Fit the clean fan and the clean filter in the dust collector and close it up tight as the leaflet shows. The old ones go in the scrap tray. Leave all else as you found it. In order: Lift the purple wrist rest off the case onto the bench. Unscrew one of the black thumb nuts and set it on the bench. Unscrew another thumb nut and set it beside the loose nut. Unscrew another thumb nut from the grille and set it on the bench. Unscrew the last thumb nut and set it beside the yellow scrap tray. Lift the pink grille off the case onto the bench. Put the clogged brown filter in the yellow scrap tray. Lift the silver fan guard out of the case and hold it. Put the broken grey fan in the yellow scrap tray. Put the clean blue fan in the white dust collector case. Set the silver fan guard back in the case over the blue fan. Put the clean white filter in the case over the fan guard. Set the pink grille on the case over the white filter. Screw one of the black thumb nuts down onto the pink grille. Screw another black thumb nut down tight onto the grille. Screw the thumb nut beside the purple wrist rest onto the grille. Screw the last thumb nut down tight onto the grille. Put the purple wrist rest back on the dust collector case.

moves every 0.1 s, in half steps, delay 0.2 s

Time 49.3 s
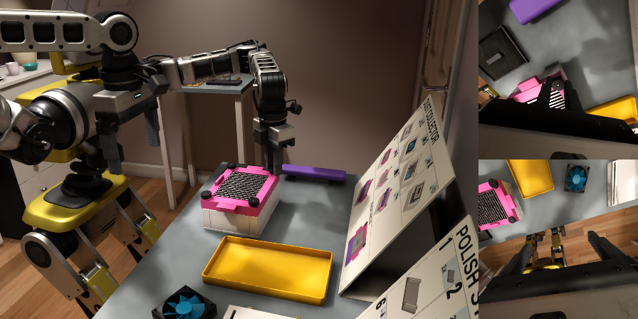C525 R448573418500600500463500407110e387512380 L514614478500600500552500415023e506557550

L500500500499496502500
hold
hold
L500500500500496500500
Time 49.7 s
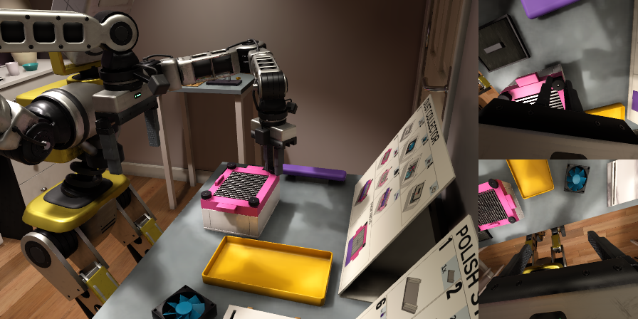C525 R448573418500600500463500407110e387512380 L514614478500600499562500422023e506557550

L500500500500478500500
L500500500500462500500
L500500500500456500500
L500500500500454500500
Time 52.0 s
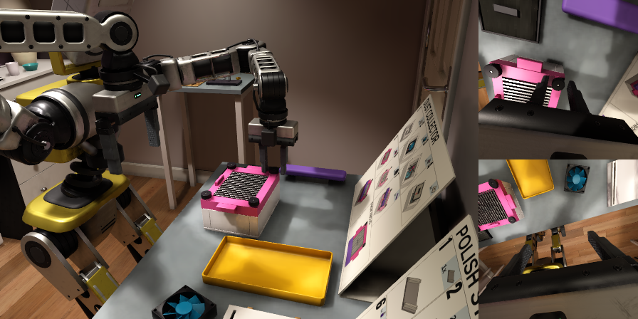C525 R448573418500600500463500407110e387512380 L514614478500600500593500464037e506557550

L500500500500550500500
L500500500500560500500
L500500500500562500500
L500500500500562500500
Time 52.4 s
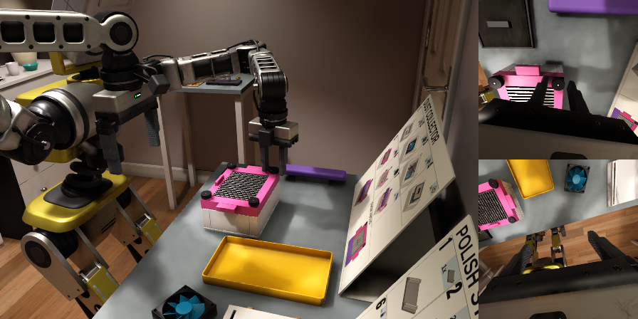C525 R448573418500600500463500407110e387512380 L514614478500600500581500441037e506557550

L500500500500562500500
L500500500500560500500
L500500500498560499500
L500500500498562499500
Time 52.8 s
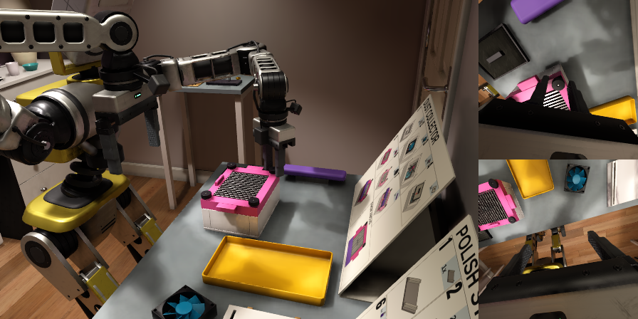C525 R448573418500600500463500407110e387512380 L514614478499600500546500411037e506558550

L500500500500562500500
L500500500500562500500
L500500500500560500500
L500500500501560498500
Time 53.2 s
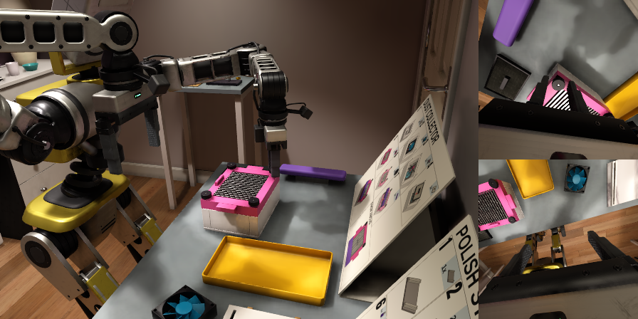C525 R448573418500600500463500407110e387512380 L514614478499600500501500400037e506559550

L500500500501562498500
L500500500500562500500
L500500500500562500500
L500500500500560500500
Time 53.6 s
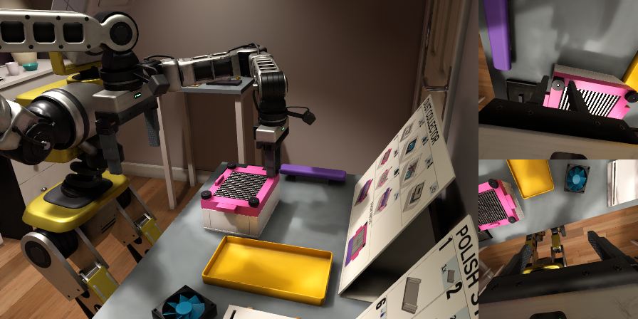C525 R448573418500600500463500407110e387512380 L514614478500600500456500410037e506560550

L500500500500560500500
L500500500500562500500
L500500500498562499500
L500500500497562501500
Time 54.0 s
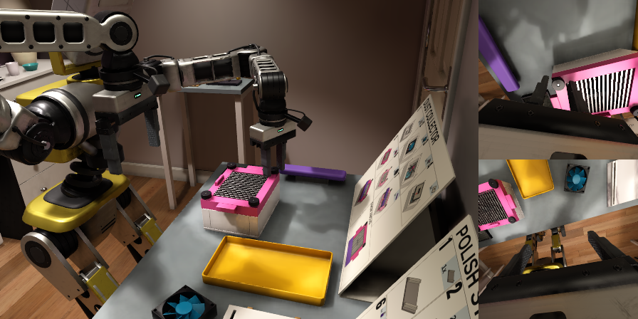C525 R448573418500600500463500407110e387512380 L514614478500600500421500439037e506561550

L500500500500560500500
L500500500500560500500
L501500498500562500500
L502500501500562500500
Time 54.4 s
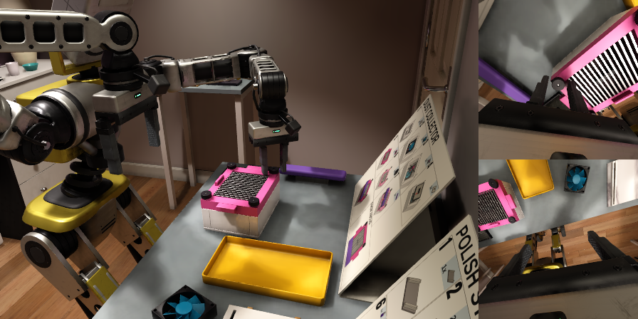C525 R448573418500600500463500407110e387512380 L514614478500600499402500481037e506561550

L500500500500560500500
L500500500500554500500
L500500500500534500500
hold
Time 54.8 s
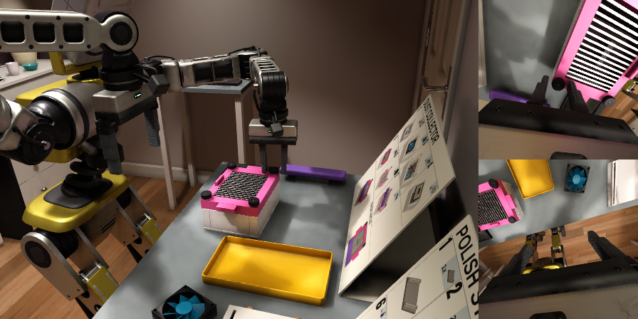C525 R448573418500600500463500407110e387512380 L514614478499600499404500527037e506562550

hold
hold
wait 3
L500500500500500500496
hold
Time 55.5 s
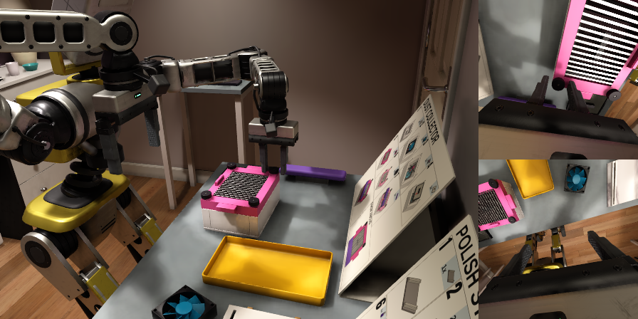C525 R448573418500600500463500407110e387512380 L514614478499600499407500536037e506562550

hold
L500500500500500500496
hold
L500500500500500500496
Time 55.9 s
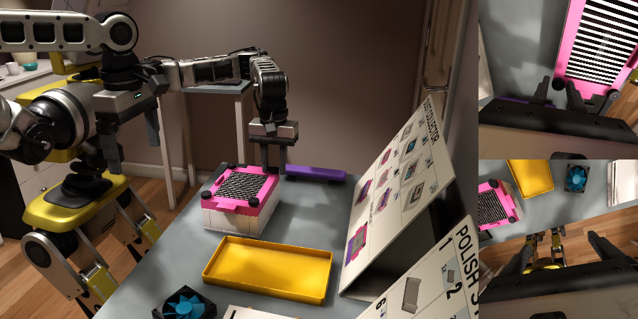C525 R448573418500600500463500407110e387512380 L514614478499600499407500536029e506562550

hold
L500500500500500500496
hold
L500500500500500500496
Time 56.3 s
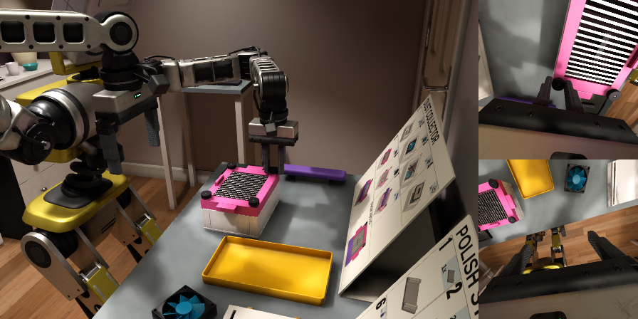C525 R448573418500600500463500407110e387512380 L514614478499600500407500536023e506562550

hold
L500500500500500500496
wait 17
L500500500500492500500
L500500500500464500500
L500500500500436500500
L500500500500422500500
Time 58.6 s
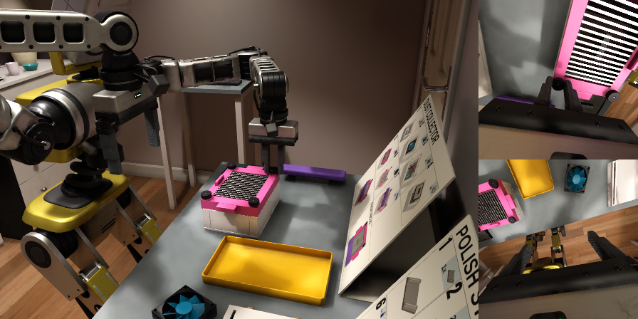C525 R448573418500600500463500407110e387512380 L514614478499600499405500531023e506562550

L500500500500420500500
L500500500500420500500
L500500500500422500500
L500500500502422501500
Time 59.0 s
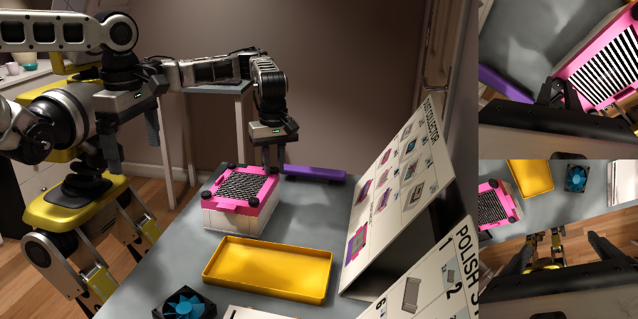C525 R448573418500600500463500407110e387512380 L514614478500600499404500474023e506562550

L500500500502420501500
L500500500500420500500
L500500500500420500500
L500500500500420500500
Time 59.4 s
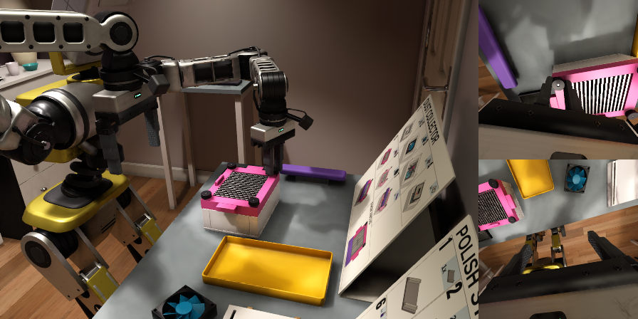C525 R448573418500600500463500407110e387512380 L514614478500600500435500424023e506562550

L500500500500422500500
L500500500500422500500
L500500500500420500500
L500500500500420500500
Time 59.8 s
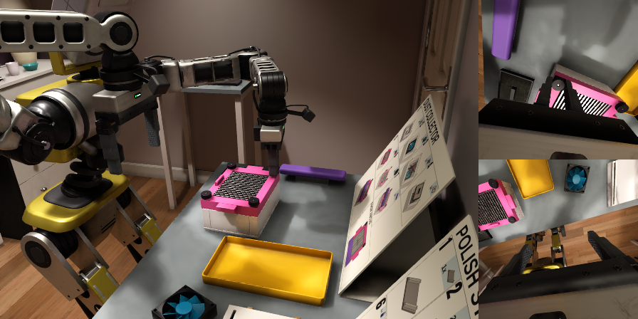C525 R448573418500600500463500407110e387512380 L514614478500600500482500402023e506562550

L500500500499422502500
L500500500499422502500
L500500500500420500500
L500500500500420500500
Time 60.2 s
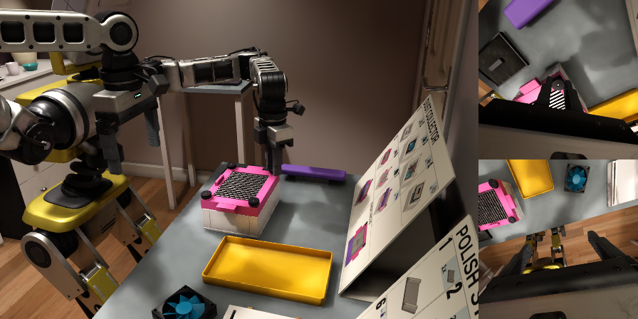C525 R448573418500600500463500407110e387512380 L514614478500600499540500408023e506563550

L500500500502420501500
L500500500502428501500
L500500500500458500500
L500500500500486500500
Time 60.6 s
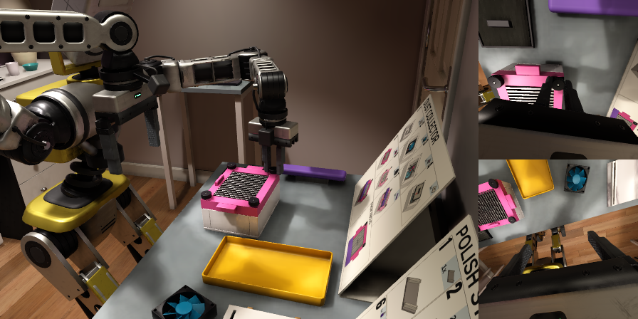C525 R448573418500600500463500407110e387512380 L514614478500600500588500453023e506563550

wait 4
L500498500
hold
L500496500
hold
L500500500
hold
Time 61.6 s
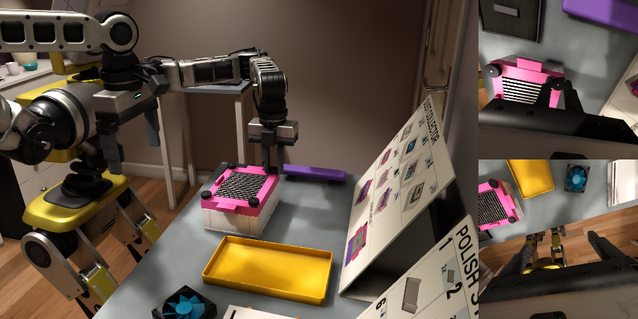C525 R448573418500600500463500407110e387512380 L514614478500600500593500464023e506563550

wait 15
L500500500500500500514
hold
hold
hold
hold
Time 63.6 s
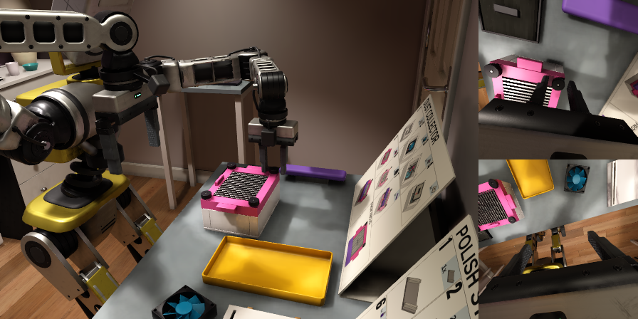C525 R448573418500600500463500407110e387512380 L514614478500600500593500464037e506563550

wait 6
L500500500500510500500
L500500500500534500500
L500500500500554500500
L500500500500560500500
L500500500500560500500
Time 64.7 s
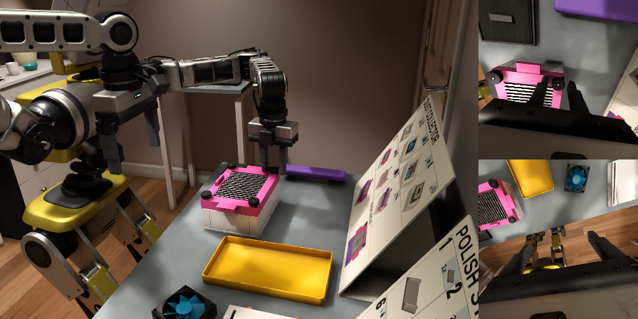C525 R448573418500600500463500407110e387512380 L514614478500600500586500449037e506563550

L500500500500562500500
L500500500498562499500
L500500500498560499500
L500500500500560500500
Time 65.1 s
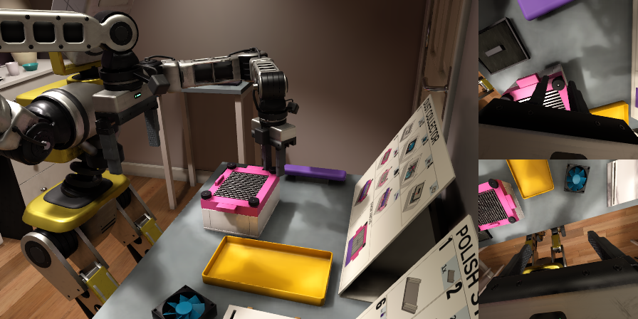C525 R448573418500600500463500407110e387512380 L514614478500600500554500416037e506563550

L500500500500562500500
L500500500500562500500
L502500501501562498500
L500500500501560498500
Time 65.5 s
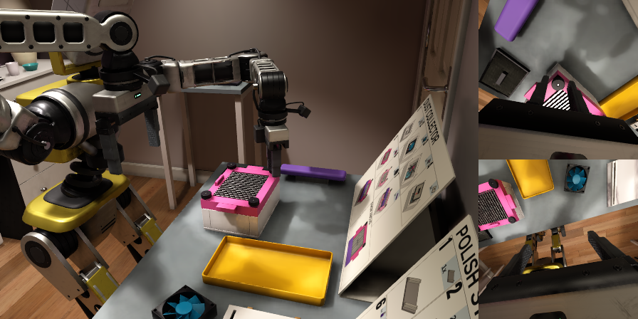C525 R448573418500600500463500407110e387512380 L514614478500600499510499401037e506564550

L500500500500560500500
L500500500500562500500
L500500500500562500500
L500500500500562500500
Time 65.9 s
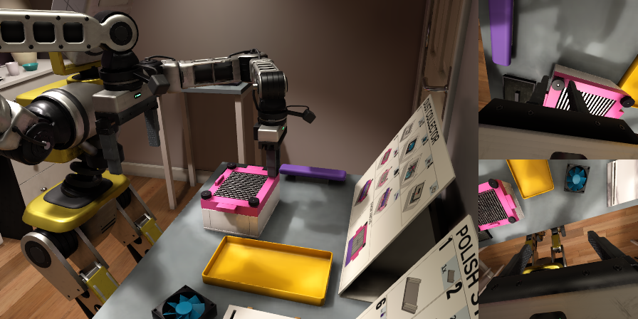C525 R448573418500600500463500407110e387512380 L514614478500600499465500406037e506564550

L500500500500560500500
L500500500498560499500
L500500500498562499500
L500500500500562500500
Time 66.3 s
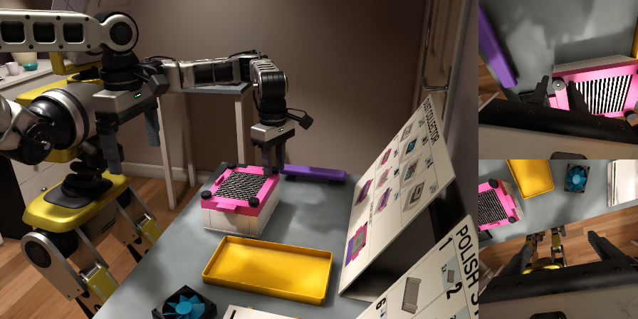C525 R448573418500600500463500407110e387512380 L514614478500600500427500432037e506565550

L500500500500562500500
L500500500500560500500
L500500500500560500500
L500500500500562500500
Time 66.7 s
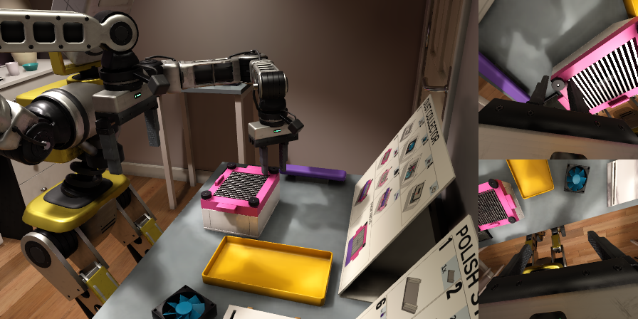C525 R448573418500600500463500407110e387512380 L514614478500600499404500473037e506565550

L500500500500562500500
L500500500500560500500
L500500500500552500500
L500500500500528500500
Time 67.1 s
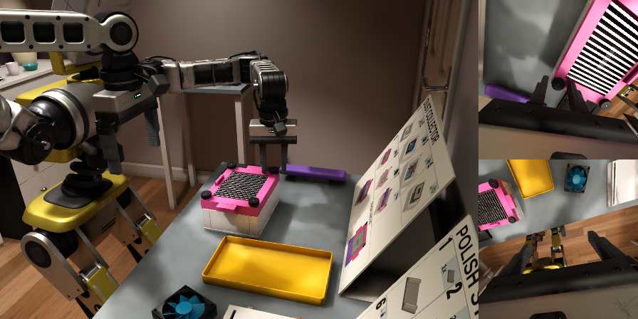C525 R448573418500600500463500407110e387512380 L514614478499600499402500518037e506565550

L500500500500508500500
hold
hold
hold
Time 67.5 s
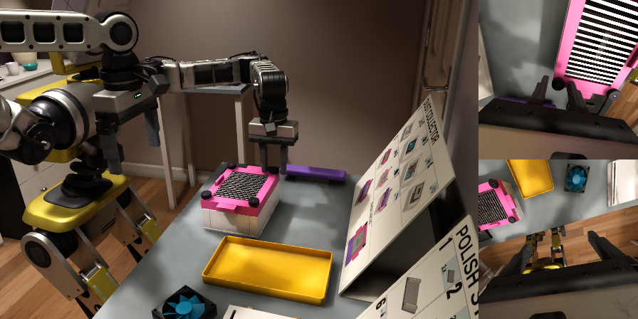C525 R448573418500600500463500407110e387512380 L514614478499600499407500536037e506566550

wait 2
L501500498500500500496
hold
L500500500500500500496
L500500500500500500496
L500500500500500500496
L500500500500500500496
